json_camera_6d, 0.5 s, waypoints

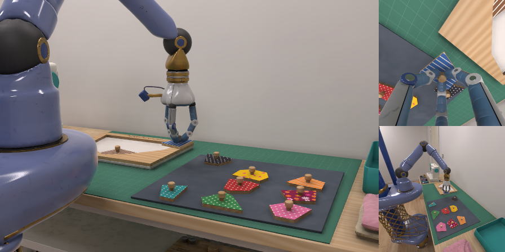R -30 30 1133, 0 98 20, 34 -19 92, 10, tips 0 -13 146, 11 7 146, -11 6 146. Base. Camera 346, -1 -98 -20
{"arm": {"position": [-0.030, 0.030, 1.133], "rotation": [-0.939, -0.068, 0.337, 0.344, -0.191, 0.919], "gripper": 0.010, "thumb": [0.000, -0.013, 0.146], "index": [0.011, 0.007, 0.146], "middle": [-0.011, 0.006, 0.146]}, "base": [0.000, 0.000, 0.000]}

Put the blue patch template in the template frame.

{"arm": {"position": [-0.044, 0.015, 1.204], "rotation": [-0.976, 0.046, -0.215, -0.219, -0.199, 0.955], "gripper": 0.000, "thumb": [0.000, 0.001, 0.138], "index": [-0.006, -0.003, 0.134], "middle": [0.008, -0.004, 0.134]}, "base": [0.000, 0.000, 0.000]}
